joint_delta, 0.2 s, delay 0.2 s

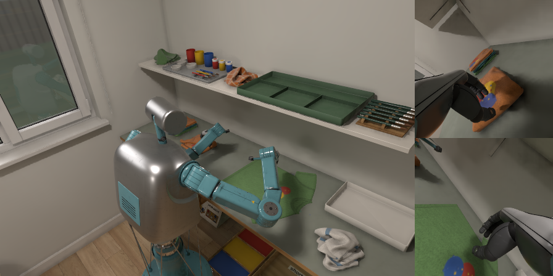R joints 50 65 -29 120 59 -65 24, 544 -293 953, 20 7 -98, 93 31 21, 33, tips 15 23 124, 21 70 125, 4 71 125. L joints 51 -13 -11 79 -60 -115 71, 574 241 862, 2 22 -98, -10 -97 -22, 33, tips 15 -23 125, 21 -71 126, 4 -71 125. Torso joints 227. Base. Camera -460 -955 1875, 56 64 -52, 71 -69 -9

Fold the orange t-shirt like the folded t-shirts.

Rt500500500i500500501m500501500 L504497513480500499527501t500500500m500500500
